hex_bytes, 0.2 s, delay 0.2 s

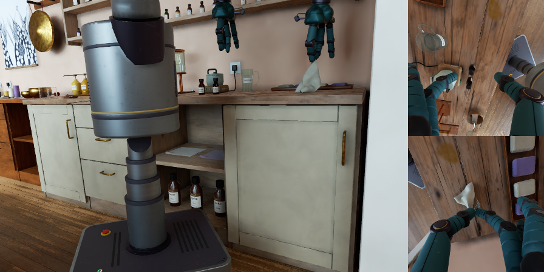R 547 -86 1441, -5 99 14, 69 -7 72, 0, tips 0 -15 233, 37 124 232, 0 11 234, -37 139 227. L 127 -175 1674, 0 100 0, -33 1 -94, 104, tips 0 68 232, 37 -160 210, 0 -65 234, -37 -164 207. Camera 992, -1 20 98, 100 5 0

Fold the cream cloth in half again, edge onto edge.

88A7A673687A85667FFF48008008008008008008008008008008008008187DF8137FD7E865A7B5800800800800800800800800800800800800
